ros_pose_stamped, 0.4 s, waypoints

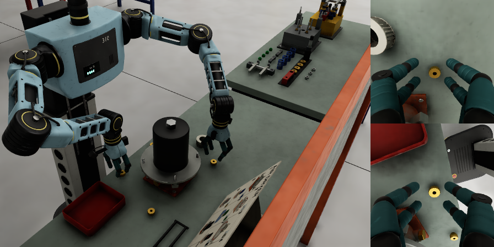R 287 -121 54, 2 5 -100, -95 32 0, 39, tips 19 -28 131, 19 27 131, -19 27 131, -19 -27 131. L 534 172 46, 0 -5 -100, 100 -2 0, 43, tips 19 30 131, 19 -29 131, -19 -29 132, -19 30 132. Base. Camera 971 -743 953, -43 67 -61, 83 56 3
right_pose: {position: {x: 0.2865, y: -0.1212, z: 0.0543}, orientation: {x: -0.584, y: 0.811, z: 0.016, w: 0.021}}
right_gripper: {position: 0.0391}
right_thumb: {thumb_x: 0.0186, thumb_y: -0.0280, thumb_z: 0.1310}
right_index: {index_x: 0.0186, index_y: 0.0273, index_z: 0.1310}
right_middle: {middle_x: -0.0186, middle_y: 0.0270, middle_z: 0.1312}
right_ring: {ring_x: -0.0186, ring_y: -0.0270, ring_z: 0.1312}
left_pose: {position: {x: 0.5342, y: 0.1720, z: 0.0462}, orientation: {x: 0.716, y: 0.698, z: -0.017, w: 0.020}}
left_gripper: {position: 0.0431}
left_thumb: {thumb_x: 0.0186, thumb_y: 0.0298, thumb_z: 0.1311}
left_index: {index_x: 0.0186, index_y: -0.0295, index_z: 0.1314}
left_middle: {middle_x: -0.0186, middle_y: -0.0291, middle_z: 0.1322}
left_ring: {ring_x: -0.0186, ring_y: 0.0298, ring_z: 0.1323}
base: {forward: 0.0000, left: 0.0000, turn_left: 0.000}

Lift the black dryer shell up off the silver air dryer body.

right_pose: {position: {x: 0.3383, y: -0.0807, z: 0.2052}, orientation: {x: -0.400, y: 0.916, z: 0.006, w: 0.016}}
right_gripper: {position: 0.0399}
right_thumb: {thumb_x: 0.0186, thumb_y: -0.0283, thumb_z: 0.1309}
right_index: {index_x: 0.0186, index_y: 0.0283, index_z: 0.1310}
right_middle: {middle_x: -0.0186, middle_y: 0.0288, middle_z: 0.1307}
right_ring: {ring_x: -0.0186, ring_y: -0.0288, ring_z: 0.1307}
left_pose: {position: {x: 0.4887, y: 0.1905, z: 0.1287}, orientation: {x: 0.539, y: 0.842, z: -0.008, w: 0.011}}
left_gripper: {position: 0.0448}
left_thumb: {thumb_x: 0.0186, thumb_y: 0.0314, thumb_z: 0.1311}
left_index: {index_x: 0.0186, index_y: -0.0304, index_z: 0.1314}
left_middle: {middle_x: -0.0186, middle_y: -0.0315, middle_z: 0.1315}
left_ring: {ring_x: -0.0186, ring_y: 0.0312, ring_z: 0.1316}
base: {forward: 0.0001, left: 0.0000, turn_left: 0.000}
